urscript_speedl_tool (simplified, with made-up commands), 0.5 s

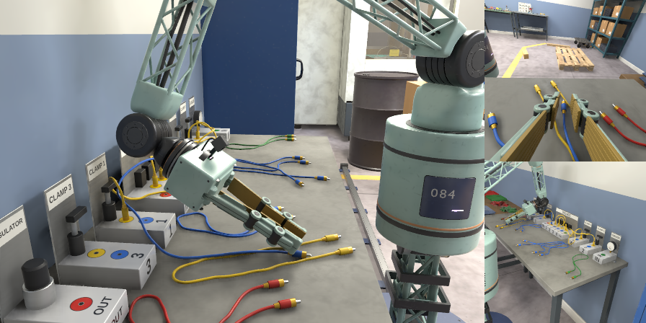R 85 356 647, 82 50 -29, -33 0 -94, 26. Camera 1249, 0 31 95, 100 1 0

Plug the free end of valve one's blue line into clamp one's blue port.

speedl(in_tool([-0.018, -0.012, 0.011, -0.01, 0.00, 0.01]), a=5)
rq_move(219)
